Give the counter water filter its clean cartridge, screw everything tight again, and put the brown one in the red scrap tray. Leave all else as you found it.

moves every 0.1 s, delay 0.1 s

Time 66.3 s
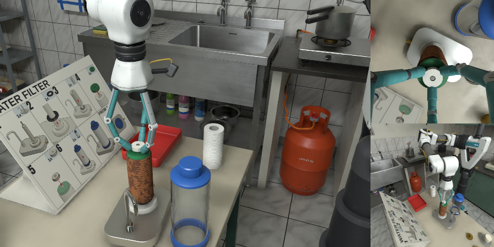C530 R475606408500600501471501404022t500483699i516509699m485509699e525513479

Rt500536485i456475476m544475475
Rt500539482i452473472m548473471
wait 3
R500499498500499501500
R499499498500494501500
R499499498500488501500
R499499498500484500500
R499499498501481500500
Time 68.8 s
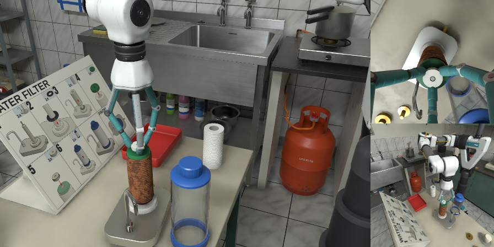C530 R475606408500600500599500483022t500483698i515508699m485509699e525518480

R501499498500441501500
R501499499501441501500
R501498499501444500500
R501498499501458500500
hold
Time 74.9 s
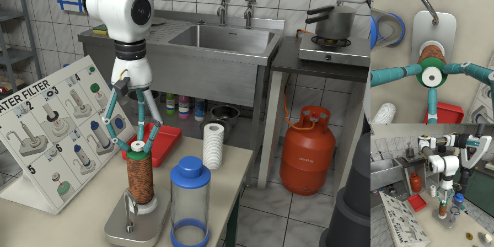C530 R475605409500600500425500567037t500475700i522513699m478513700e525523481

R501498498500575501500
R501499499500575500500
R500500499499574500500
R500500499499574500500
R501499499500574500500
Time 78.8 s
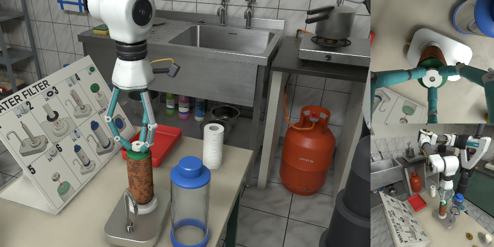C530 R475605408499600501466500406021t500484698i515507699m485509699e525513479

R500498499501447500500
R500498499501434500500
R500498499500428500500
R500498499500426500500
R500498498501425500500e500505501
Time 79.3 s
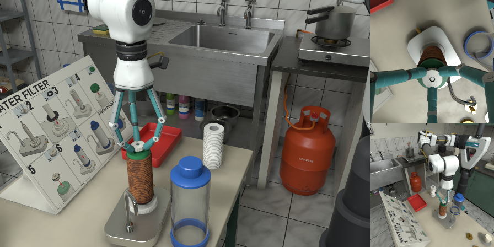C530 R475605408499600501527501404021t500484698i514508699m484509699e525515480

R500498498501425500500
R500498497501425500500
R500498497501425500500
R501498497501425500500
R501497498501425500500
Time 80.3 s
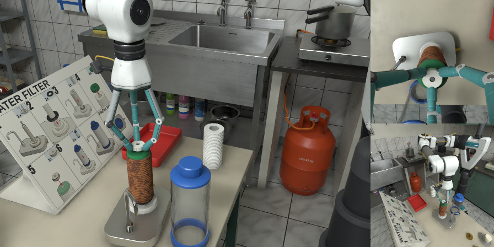C530 R475605409500600499571500571021t500484698i514509699m484509699e525520481

R502497498500425500500
R502497499500425500500
R502497499500426500500
R502497499500426500500t500537484i454475472m550472469
R502497499500426500500
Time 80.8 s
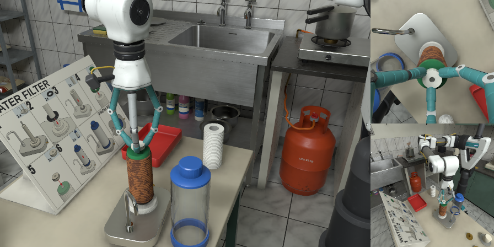C530 R475605408500600500479500598021t500484698i513509699m483508699e525521481

R502497500500425500500
R502497500500425500500
R502497500500425500500t499537484m551473469
R501497500500426500500
R501497500501426500500e500500501
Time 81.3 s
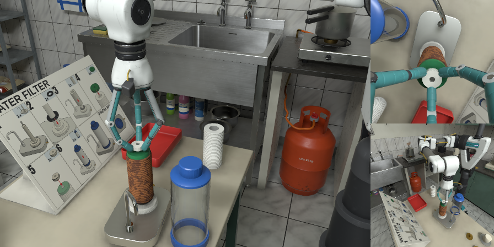C530 R475605408500600500407500536021t500484698i513509699m483509699e525523481

R501497500501426500500
R500497500501437500500
R500497500500458500500
hold
hold
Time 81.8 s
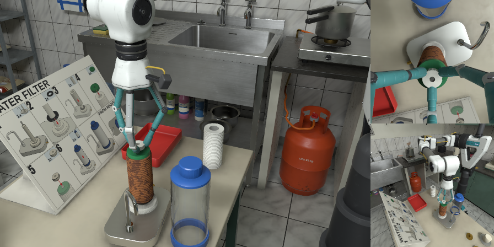C530 R475605408500600501410500456021t500484698i514508699m484509699e525524481

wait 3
Rt499536485i453476472
hold
hold
R499498500t499519494i474487489m528485488
R500499500500504500500t500501500i500500501m500500501
R500499500500523501500t500499500i501500500m499500500
R500499500500544501500t500499500i501501500m499501500
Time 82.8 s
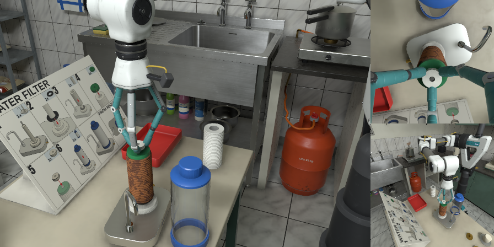C530 R475605408500600501412500453022t500483699i515509699m483509700e525524482

R500500499500561500500t500499499i500501499m498500499
R500499499500570500500t500498499i500502499m498501499
R500499498500573500500t500494500i503505499m496502500
R501500498500574500500t500493501i504504500
R501500498500574500500t500495501i504502500
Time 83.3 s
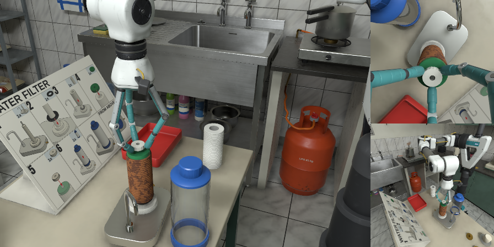C530 R475605409500600501403500523030t500479698i518511699m480511699e525524481

R502500498500574501500t500499501
R501499498500575501500
R501499499500575501500e500496501
R500499499499575501500
R500499498499574500500
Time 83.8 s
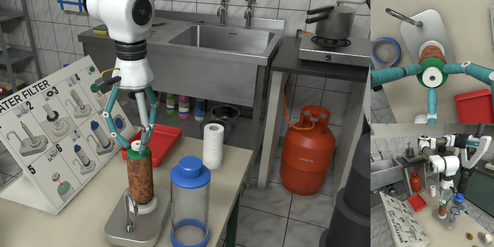C530 R475605409500600500457500590037t500475699i522513699m478512700e525523481

R500500498499574500500
R500499498500574500500
R501499499500575500500
R501498499500575500500e500495500
R501498499500575501500
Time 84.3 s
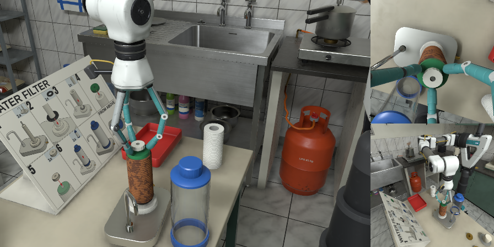C530 R475605408500600499560500580037t500475699i522513699m478512700e525522481

R501498499500574501500
R501499498500574500500
R501499498500574500500
R501499499500575500500
R501499499500575500500e500496500
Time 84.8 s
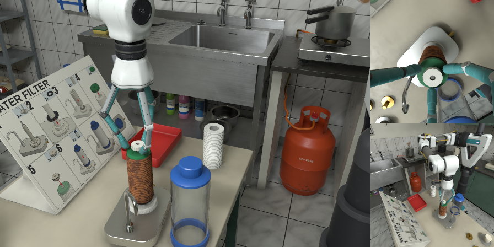C530 R475605408499600500600501494037t500475699i522513699m478512700e525521481

R501499499500575500500
R501499498500574500500
R501500498500574501500
R501500498500574501500e501496500
R501500498499574501500
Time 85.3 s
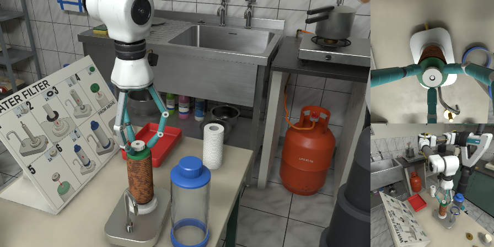C530 R475605408499600501558501418037t500475699i522513699m478512700e525519481

R501500499499571500500
R501499499499553500500
hold
hold
Rt500503500i499499501m503499500
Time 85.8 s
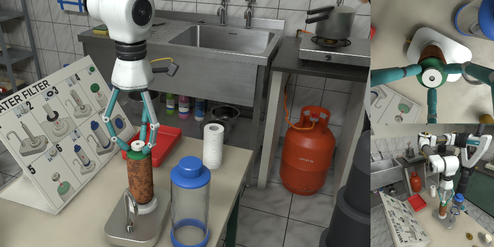C530 R475605408499600501470500405037t500475699i522513699m478512700e525518481

Rt500505500i497498501m505498500
Rt500505500i496498500
Rt500505500i495497500m504497500
Rt500501500i495497500m504497500
Ri496498500m505497500
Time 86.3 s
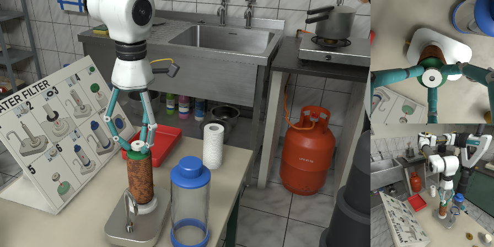C530 R475605408499600500466500406028t500479700i518511699m483510700e525518481

Rt500501500i499500500m501499500
Rt500517494i481490492m519489492
Rt500532487i464479481m537479480
Rt500542480i452472470m549472469
Rt500537483i456474474m545474473
Rt500529488i463479481m537478480
Rt500532487i458476477m541475477
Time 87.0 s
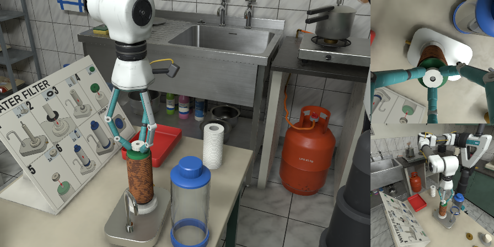C530 R475606408499600501466500406021t500483698i515508699m486509699e525518481

Rt500536484i454474473m546473473
Rt500538483i452473471m548472471
R501498497501497500500
R501497497501479500500
R501497498501457500500m548474471
R500497498500439500500i454470471m550476470
R500497499500430500500i456468472m552479470
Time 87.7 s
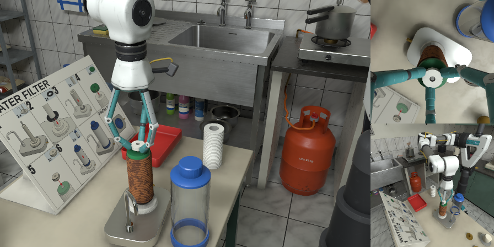C530 R475606408499600501476501403021t500483698i513511699m484506699e525518480

R499497498500427500500i459465472m554482470
R499497498501426500500
R500497498501425500500i459464472m554483470
R500497498501425500500
R501496498501425500500
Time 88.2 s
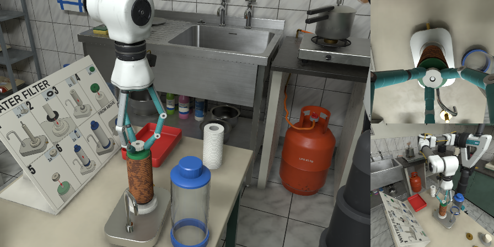C530 R475606408499600500562501422021t500484698i512512699m484504699e525520481

R501496498501425500500i457464471m554482470
R501496498501425500500
R501496499500426500500
R500496501500426500500t500536484i452468470m549479471
R500496502500426501500i448473469m544475472
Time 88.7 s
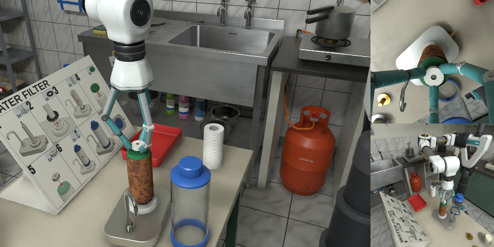C530 R475605407500600500598500520021t500484698i520506700m491511699e525521480

R500496503500425501500i441482469m533470476
R500496502500425500500i452499478m515462482
R501498500501425500500t500509499i481502496m504482497e500499499
R501500498501426500500i481503496m504482497
R500499498500514500500t500477515i516523518m469502520
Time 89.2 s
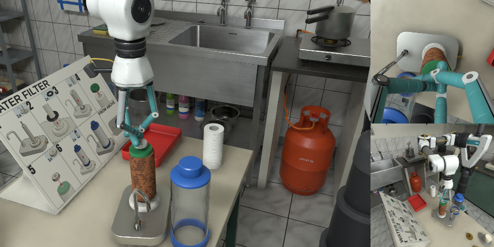C530 R475604409500600499537501593033t500515685i487479682m529499680e525522481

R501499498t500480513i516523516m468503518
Rt500484509i508518510m475500512
Ri500512503
Rt500488505i503513503m480498506
R502503497500504500500t500497502i492506498m491492502
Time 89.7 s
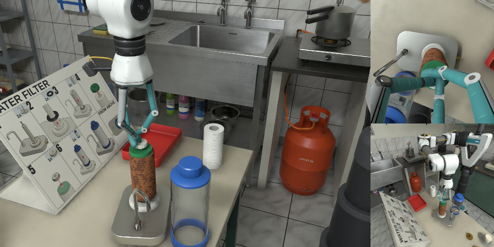C530 R475603409499600499543501590012t500508694i499488696m518503693e525521481

Rt500499501i488504496m495489500
Rt500500501i487504496
Rt500496502i492506498m491492502
Rt500492504i497509501m486494504
Rt500491504i498510502m485495505
Rt500495502i493507499m490492502
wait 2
Rt500503500i484502494m499487498
Rt500505498i481500492m502485496
Rt500502499i485502494m498488498
Rt500491504i499510502m485495505
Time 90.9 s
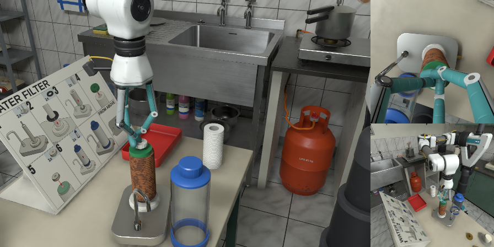C530 R474603409499600500548501588014t500509693i498487695m519503692e525521481

Rt500497502i492507498m491492502
Rt500506498i480499491m503485495
Rt500504499i482501493m500486497
Rt500501500i486503495m497488499
Rt500497502i491506499m492491502
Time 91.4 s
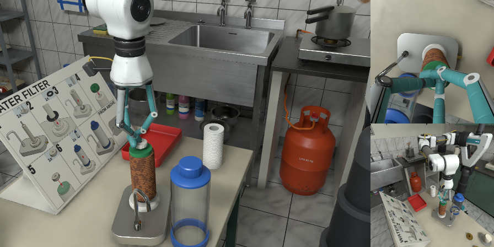C530 R474604409499600499548501588015t500509693i497487695m519502692e525521481

hold
R502502498t500497502i492507499m491492502
Rt500492504i498510501m485495505
Rt500491504i499511501m484496505
Rt500495503i494508499m489493503
Rt500500501i487504496m496489500
Rt500504499i483501493m500486497
Rt500496502i492506499m491491502
Rt500488506i502513504m481497507
Rt500489505i501512503m482497506
Rt500488505i502512503m481497506
Rt500488505i503513503m480498506
Rm481497506
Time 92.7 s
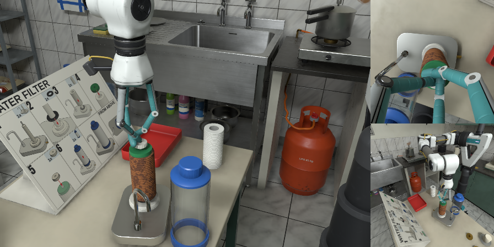C530 R475603409499600500548501588011t500508694i500489696m517504693e525521481

Rt500492504i497509501m486494505
Rt500494503i494508500m488493503
Rt500492503i496509500m487494504
Rt500488505i502512503m481498506
Rt500490504i499511502m483496505
Rt500497502i490505498m493491501
Rt500498501i489505497m493490501
Rt500497502i490506498
Rt500492504i497509501m486494505
Rt500493504i496509501m487494504
Rt500490504i499510502m484496505
Rt500488505i503513503m480498506
hold
Rt500493503i496509500m487494504
Rt500498501i488504497m494489501
Rt500500501i486503496m496489500
Rt500498501i490505497m493490501
Rt500489505i502512503m481497506
Rt500487506i503513504m480498507
Rt500494503i495508500m488493503
Rt500493503i495508500m487493503
Rt500488505i501512503m482497506
Rt500494503i494507500m489493503
Rt500496502i492506498m491491502
Rt500492504i497509501m486494505
Rt500490504i499510502m484495505
Rt500493503i496509501m487494504
Rt500490504i499511502m484496505
Rt500492504i497509501m486494504
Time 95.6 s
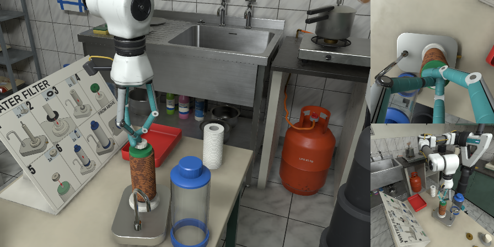C530 R475603409499600500548501588011t500508694i500489696m517504693e525521481

Ri496509501m487494504
hold
Rt500489504i500511502m483496505
Rt500488505i502512503m481497506
hold
Rt500495502i492507499m490492502
Rt500494503i493507500m489492503
Rt500495503i493507500
Rt500495503i493507499m490492503
Rt500488505i502512503m481497507
hold
Ri502512503m481497506
hold
R501502497
R501500497
R501497497
R502493497
R502490498t500487505i503513503m481501506
R504488499t500478505i512518504m473505507
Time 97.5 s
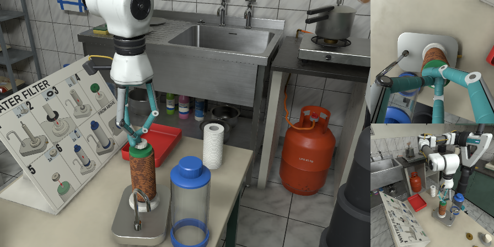C530 R475602408500600499548501588009t500506696i501488697m516503694e525521481

R504489500t500470504i522525503m463511506
R504492500t500470503i524527503m459513506
Rt500480500m477509501
hold
hold
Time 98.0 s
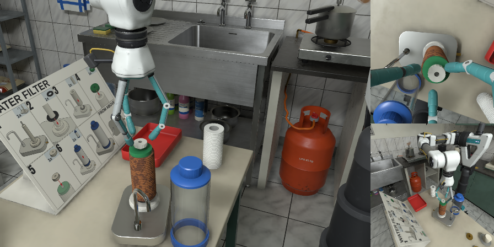C530 R476599409499600499548501588046t500471699i526515700m474516700e525519482

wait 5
R500500499
hold
hold
R501500498
hold
hold
R501500499500508500500t500501500i497499499m502498499
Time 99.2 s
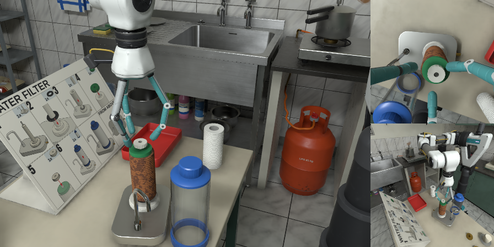C530 R476600409500600499548501588050t500468699i527515700m473516700e525519482

R501501499500515500500t500508498i489494497m510494497
R501502500500522500500t500502500i498499500m502499500
R502502500500524500500t500506499i492496499m508496499
R502502500500526500500t500498501i505503501m496502501
R502501500500526500500
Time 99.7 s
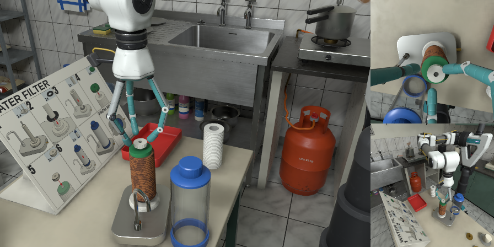C530 R476600409500600499566501575036t500474699i520512699m480512698e525519482

R501501500500526500500t500497501m495503501
R501502500500526500500m498501501
R501503501500526500500
R502503501500526500500
R502502501500526500500
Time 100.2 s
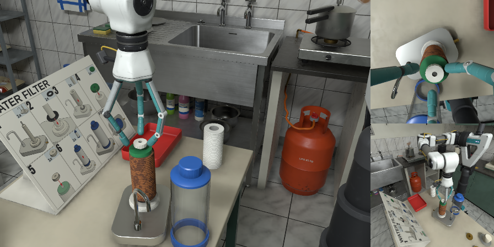C530 R476602409499600499588501548044t500471700i525514699m475514700e526520483

R502502500500526500500t500501500m501500500
R502501499500526500500i500500501
R501501499500526500500
R501501498500526500500
R501501498500527500500
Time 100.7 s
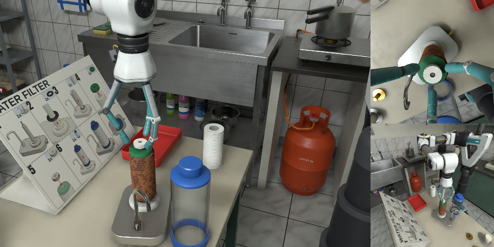C530 R476603410499600499599501515043t500472700i525515700m476514700e526520483

R501501498500527500500
R501501499500527500500
R501502499500527500500
R501502499500527500500
R501502498500527500500
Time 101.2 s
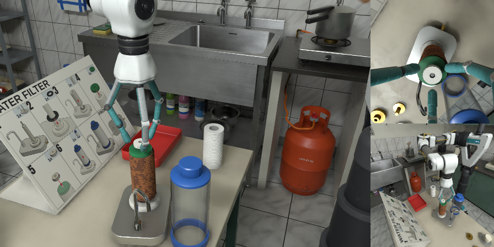C530 R476603410499600499598501482043t500472700i525514700m476514700e526521483

R501501498500527500500
R501501498500527500500
R501500498500527500500
R501501499500526500500
R501501499500526500500
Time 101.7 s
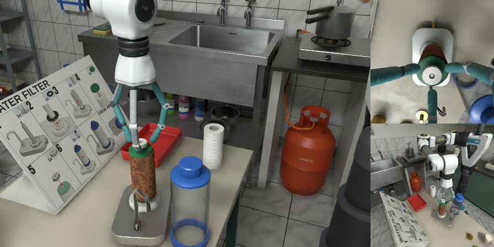C530 R476604409499600499584501445043t500472700i525514700m476514700e526521483

R501501499500526499500
R501500499500526499500
R500500499500526500500
R500500499501526500500
R500501499501526500500
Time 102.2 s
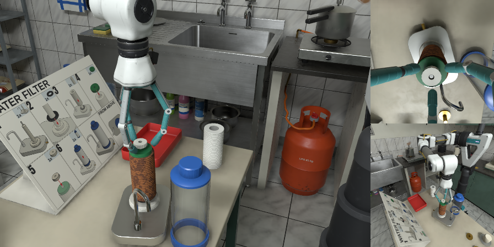C530 R476605409499600500560500420043t500472700i525514700m476514700e526521483

R501501499500526500500
R501501499500526500500
R501500499500525500500
R501500499500518500500
hold
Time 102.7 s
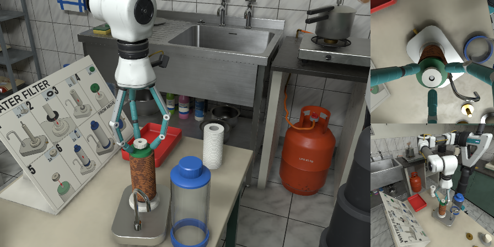C530 R476605410499600500529500404043t500472700i525514700m476514700e526521483

hold
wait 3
R501498499
Rt500503500i497498500m502498500
Rt500505500i495497500m504497500
Rt500505500i495497500m504497500
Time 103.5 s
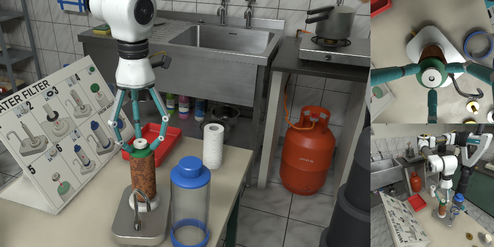C530 R476605410499600500524500403043t500472700i525514700m476514700e526522483

R501499499t500505500i495497500m504497500
Rt500505500i495497500m505498500
Rt500505500i495497500m505498500
Rt500501500i495497500m505498500
Rt500502499i497498499m502499499
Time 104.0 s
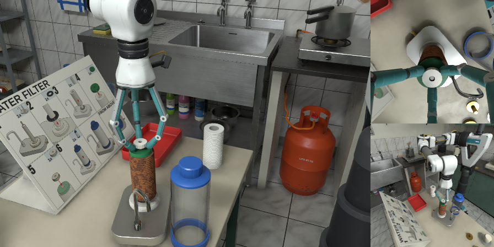C530 R476605410499600500524500403027t500480700i517510700m482510700e526521483

Rt500508497i490494496m510494496
Rt500515495i483490493m517490493
Rt500518494i479488491m522488491
hold
Rt500516495i479487491m521489492
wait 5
R502498498
hold
hold
hold
hold
R501498498500499500500
R501498498500491500500m521491492
R501498499500481500500
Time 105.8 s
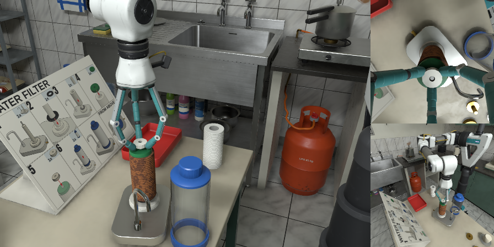C530 R476605410499600500524500403023t500482699i515509699m484509699e526521483

R502498499500473500500
R502497498500469500500
R502497498500468500500
R502497498500467500500
R502498498500467500500
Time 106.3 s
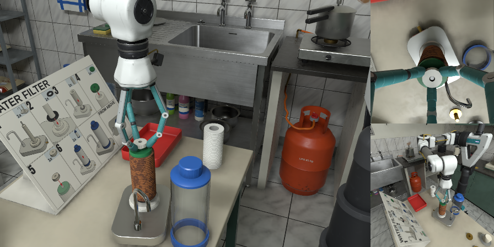C530 R476605410500600500549500413023t500482699i515509699m484509699e526522483

R502498498500467501500
R502497498500467501500i480486491m522492492
R501497498500467500500
R502498498501467500500
R502498498501468500500
